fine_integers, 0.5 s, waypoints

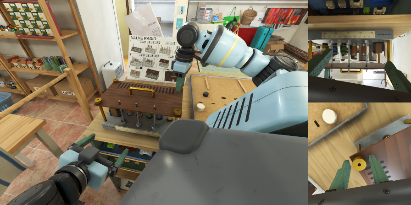R 347 -534 1008, 0 1 -100, -14 99 1, 39. L 411 -170 954, 33 -83 -45, 94 26 20, 110. Base. Head -55 40. Camera 163 -70 1320, 44 -63 -64, -82 -57 0
34743,-53426,100793,-2221,31318,100,3917,41137,-16952,95447,13690,15851,-5960,11000,0,0,0,-9595,6971

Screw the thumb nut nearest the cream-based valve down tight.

34806,-53425,100790,-11645,29124,23,3917,41175,-16911,95526,13691,15850,-5960,11000,5,0,-1,-9584,6970
